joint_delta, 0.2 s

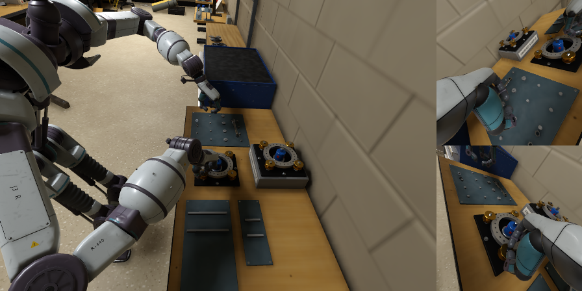R joints 64 52 -62 124 45 -61 27, 578 -100 849, -2 1 -100, 77 64 -1, 0, tips 22 42 134, 28 69 135, 8 54 88. L joints 93 76 -90 124 54 -45 36, 602 295 904, 0 0 -100, -91 42 0, 6, tips 24 -39 134, 26 -77 136, 9 -54 93. Torso joints 481. Base. Camera 548 -707 1554, 9 74 -66, 100 -5 8

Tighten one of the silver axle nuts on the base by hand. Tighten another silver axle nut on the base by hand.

R460466525531358384699501t504511495i501493497m500500500 L500500500499501500499501t500500500i500500500m500500500 B500500500
